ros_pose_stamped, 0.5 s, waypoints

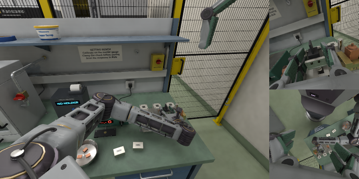R 351 28 610, 0 0 -100, 0 100 0, 112. L 668 245 149, 69 69 -23, 71 -71 0, 52. Camera 99 57 653, 67 52 -52, 61 -79 0
right_pose: {position: {x: 0.3512, y: 0.0281, z: 0.6104}, orientation: {x: 0.000, y: -1.000, z: 0.001, w: 0.001}}
right_gripper: {position: 0.1119}
left_pose: {position: {x: 0.6681, y: 0.2448, z: 0.1494}, orientation: {x: -0.724, y: -0.301, z: -0.573, w: 0.238}}
left_gripper: {position: 0.0517}

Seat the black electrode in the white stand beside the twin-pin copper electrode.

right_pose: {position: {x: 0.3509, y: 0.0278, z: 0.6105}, orientation: {x: 0.000, y: -1.000, z: 0.001, w: 0.001}}
left_pose: {position: {x: 0.6667, y: 0.2436, z: 0.1434}, orientation: {x: -0.724, y: -0.297, z: -0.576, w: 0.236}}
left_gripper: {position: 0.0419}
